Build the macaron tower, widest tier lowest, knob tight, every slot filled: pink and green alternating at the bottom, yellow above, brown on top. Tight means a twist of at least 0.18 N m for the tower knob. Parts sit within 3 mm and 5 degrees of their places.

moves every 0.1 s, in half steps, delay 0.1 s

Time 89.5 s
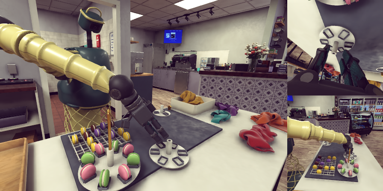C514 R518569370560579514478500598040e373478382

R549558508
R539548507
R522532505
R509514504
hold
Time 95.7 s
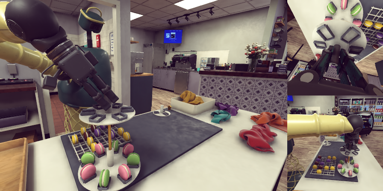C514 R475529345553579531448502586020e338480382

R500576500
R498578500
R498580500
R498572500e500532492
R498560500
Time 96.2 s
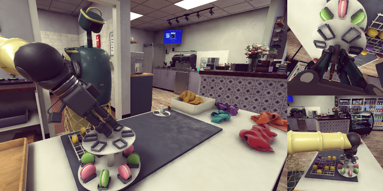C514 R475550345553579531448501585020e338487380

R498538500
R498516500
R498504500
hold
hold
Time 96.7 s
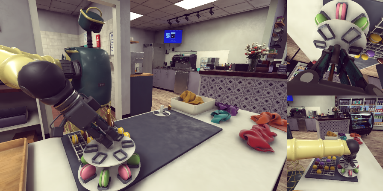C514 R475557345553579531448501585020e338491379

R498502500500496500500
R496504501500492500500
R496504501
hold
R498502500500498500500
hold
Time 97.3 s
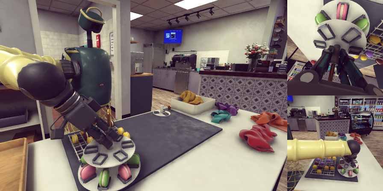C514 R475558345552579533445501584020e339491379

hold
R500498500
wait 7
R500498502500500500514
R500498502500500500513
hold
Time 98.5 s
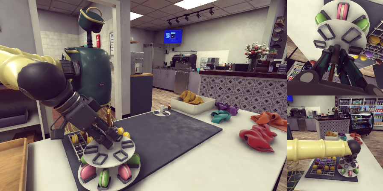C514 R475558345551579533445501583023e339491379

hold
hold
R493490496
R481474488
R467452484498498500500
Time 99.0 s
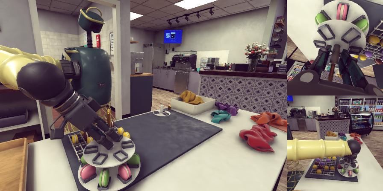C514 R475557345551579534444501583033e339491379

R460434481497492503500
R456436488496484507500
R453452501494474510500
R452472520492466510500
R453488534490464511500
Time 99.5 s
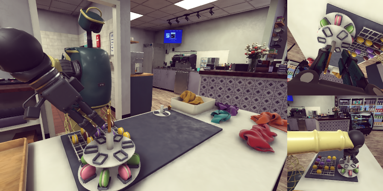C514 R464543342544582536435501576033e334487381

R458502546490466511500
R461512551490466511500
R466520554490466509500
R468522551488466509500
R470526553487466507500
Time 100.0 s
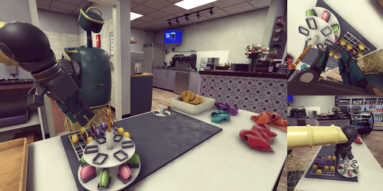C514 R452544353525588539415502552033e329485383

R474528554489466507500
R476528553489466507500
R478528553487466505500
R478528553486466503500e488508501
R478528553486466503500
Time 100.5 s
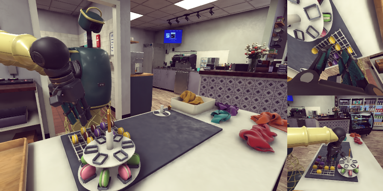C514 R445551367509594533402501522033e325484384

R480530552488466503500
R480528550488466501500
R478528551487468499500
R478528553487468499500
R478530553487466499500
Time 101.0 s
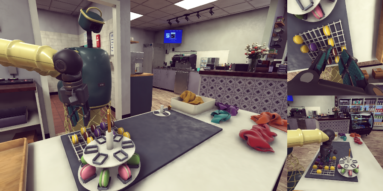C514 R438560381499598522400501490033e321486384

R480528550487466497500
R480528552486468495500
R478528553488468495500
R480528552489468497500
R482526552488468495500
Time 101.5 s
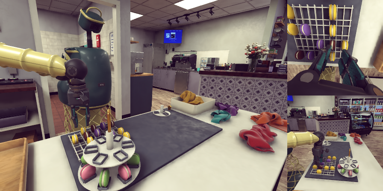C514 R432568395497600508409501459033e316488385

R484522543490472494500e480520503
R485516533495480495500
R490512519497488497500
hold
hold
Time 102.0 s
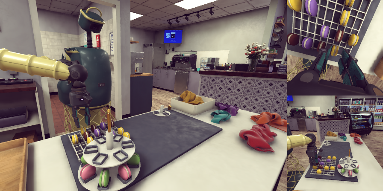C514 R428574405501600500420501440033e311492386

R502502501
R502520501
R504540501500500502500
R502544500
R502538500
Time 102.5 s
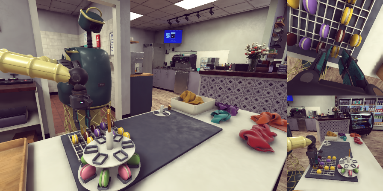C514 R429578406500600500420500440033e313493385

R500520500
hold
R500500502
hold
R500500500500500500467
